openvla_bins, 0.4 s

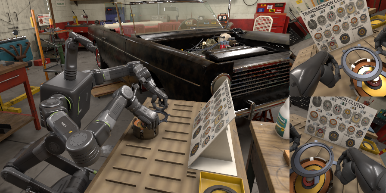R 33 146 1029, 14 76 64, 92 13 -36, 0, tips 16 42 106, 19 53 107, 7 44 68, -10 41 61, -21 40 55. L 82 83 1168, -5 99 10, -97 -7 22, 0, tips 17 -42 106, 19 -51 107, 7 -43 69, -10 -41 61, -21 -41 55. Base. Camera 642, -3 -92 -40

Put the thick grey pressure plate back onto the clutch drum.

105 127 130 128 128 128 0 128 128 128 128 128 128 128 128 128 128 128 128 128 128 128 105 129 128 128 128 128 0 128 128 128 128 128 128 128 128 128 128 128 128 128 128 128 128 128 128
